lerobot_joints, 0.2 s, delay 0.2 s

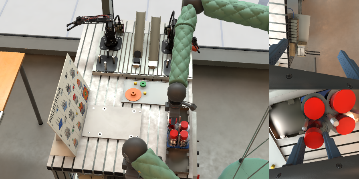R joints 83 24 -105 115 76 -77 87, 597 55 91, 0 0 -100, -11 99 0, 38. L joints 66 71 -62 110 84 -97 36, 698 483 276, 0 0 -100, 0 100 0, 110. Torso joints 781. Base. Camera 565 1105 1601, 13 -61 -78, -98 -21 0
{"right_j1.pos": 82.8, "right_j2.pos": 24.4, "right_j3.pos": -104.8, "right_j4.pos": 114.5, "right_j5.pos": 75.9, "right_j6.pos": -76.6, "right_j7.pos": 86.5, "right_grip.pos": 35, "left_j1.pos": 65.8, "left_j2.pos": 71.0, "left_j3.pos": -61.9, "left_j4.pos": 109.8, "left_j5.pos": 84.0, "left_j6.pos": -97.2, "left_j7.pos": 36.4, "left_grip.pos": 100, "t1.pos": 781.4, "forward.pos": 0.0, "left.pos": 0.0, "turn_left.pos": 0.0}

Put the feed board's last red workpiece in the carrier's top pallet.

{"right_j1.pos": 81.6, "right_j2.pos": 23.0, "right_j3.pos": -105.1, "right_j4.pos": 114.1, "right_j5.pos": 74.6, "right_j6.pos": -76.4, "right_j7.pos": 87.9, "right_grip.pos": 26, "left_j1.pos": 65.8, "left_j2.pos": 71.0, "left_j3.pos": -61.9, "left_j4.pos": 109.8, "left_j5.pos": 84.0, "left_j6.pos": -97.2, "left_j7.pos": 36.6, "left_grip.pos": 100, "t1.pos": 781.6, "forward.pos": 0.0, "left.pos": 0.1, "turn_left.pos": 0.0}
